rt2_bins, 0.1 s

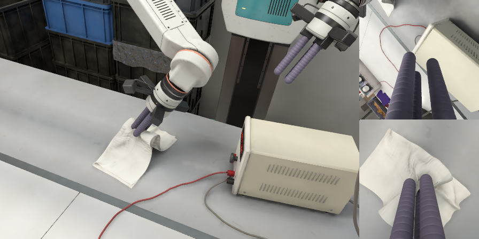R 646 -204 81, 13 -50 -86, -29 -84 45, 9. L 557 107 283, 32 -39 -87, -73 48 -48, 20. Camera 1152 67 569, -75 -24 -62, -36 93 8

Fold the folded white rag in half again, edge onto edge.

0 137 126 140 126 118 128 244 128 128 128 128 128 128 211
